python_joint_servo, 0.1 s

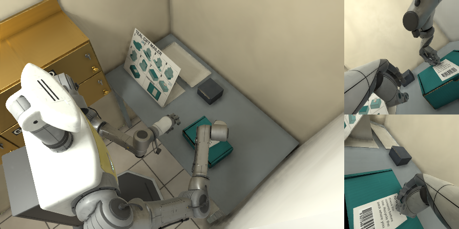R joints 39 14 -54 74 33 -58 15, 644 13 894, -11 -8 -99, 73 67 -14, 8, tips 17 41 133, 25 64 134, 6 65 135, -11 65 131. L joints -4 19 -56 109 -59 -76 80, 460 130 971, 47 19 -86, -83 -22 -50, 25, tips 15 -30 134, 24 -71 135, 6 -71 136, -11 -72 132. Torso joints 941. Base. Camera 223 -366 2146, 19 42 -89, 89 -45 -2
right.servo_j([0.685, 0.238, -0.951, 1.295, 0.581, -1.009, 0.261])
right.gripper.move(0.008)
right.move_thumb(0.017, 0.041, 0.133)
right.move_index(0.025, 0.064, 0.134)
right.move_middle(0.006, 0.065, 0.135)
right.move_ring(-0.011, 0.065, 0.131)
left.servo_j([-0.068, 0.333, -0.969, 1.905, -1.025, -1.325, 1.388])
left.gripper.move(0.025)
left.move_thumb(0.015, -0.030, 0.134)
left.move_index(0.024, -0.071, 0.135)
left.move_middle(0.006, -0.071, 0.136)
left.move_ring(-0.011, -0.072, 0.132)
torso.move(0.941)
base.move(0.000, 0.000, 0.000)

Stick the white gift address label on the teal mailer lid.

right.servo_j([0.680, 0.234, -0.957, 1.276, 0.583, -1.004, 0.257])
right.gripper.move(0.000)
right.move_thumb(0.018, 0.052, 0.129)
right.move_index(0.024, 0.060, 0.134)
right.move_middle(0.006, 0.062, 0.134)
left.servo_j([-0.066, 0.332, -0.968, 1.903, -1.024, -1.326, 1.386])
left.move_index(0.025, -0.072, 0.135)
